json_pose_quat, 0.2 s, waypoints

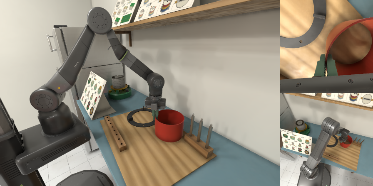R 477 -332 97, 0 0 -100, 49 -87 0, 4. Base. Camera -14 -732 520, 63 67 -39, 72 -70 -4
{"arm": {"position": [0.477, -0.332, 0.097], "rotation": [0.001, -0.967, -0.253, -0.001], "gripper": 0.004}, "base": [0.000, 0.000, 0.000]}

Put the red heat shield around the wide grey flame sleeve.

{"arm": {"position": [0.477, -0.331, 0.107], "rotation": [0.002, -0.967, -0.253, 0.000], "gripper": 0.000}}
